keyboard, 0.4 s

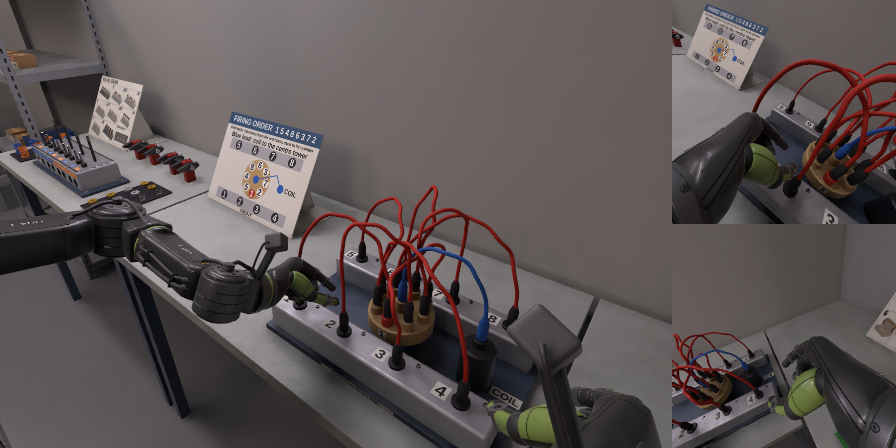R 170 322 227, -14 65 75, 98 -1 19, 32, tips 15 14 124, 15 79 125, 7 43 74, -10 40 66, -22 40 59. L -19 463 551, 78 61 12, 15 0 -99, 12, tips 15 -28 124, 15 -66 126, 6 -44 74, -10 -40 66, -21 -39 59. Base. Camera 602, -1 50 86, 100 2 0

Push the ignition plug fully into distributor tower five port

L> d28 f1 w11 e6 l1
